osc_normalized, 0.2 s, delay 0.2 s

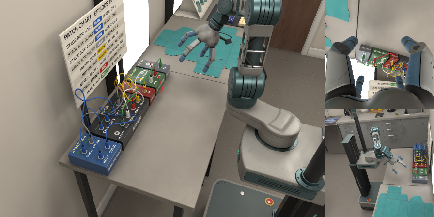R 468 -250 1035, 44 17 -88, 32 89 33, 151, tips 0 -85 158, 85 0 158, 0 85 158, -85 0 158. Base. Camera 215 845 1758, 24 -69 -68, -94 -35 2

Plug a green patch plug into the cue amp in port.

done
